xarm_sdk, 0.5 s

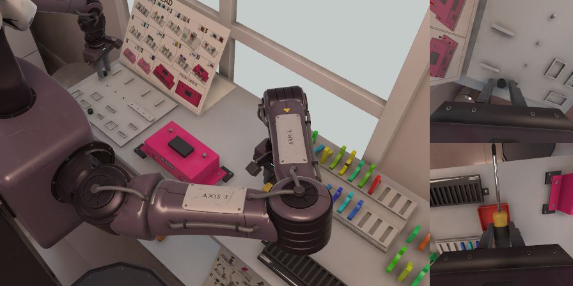R 456 -298 152, 0 0 -100, -1 100 0, 30. L 495 492 26, 0 0 -100, -95 -31 0, 32. Base. Camera -76 -599 1038, 46 44 -77, 69 -73 0
right.set_servo_cartesian([455.5, -298.3, 151.5, -179.9, 0.2, -179.7])
right.set_gripper_position(231)
left.set_servo_cartesian([494.6, 491.7, 25.7, 179.8, 0.0, -72.2])
left.set_gripper_position(247)
base.move(0.0, 0.0, 0.0)

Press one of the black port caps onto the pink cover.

right.set_servo_cartesian([455.4, -298.2, 151.8, -179.9, 0.2, -179.7])
right.set_gripper_position(0)
left.set_servo_cartesian([494.3, 491.8, 25.5, 180.0, 0.0, -72.2])
left.set_gripper_position(0)
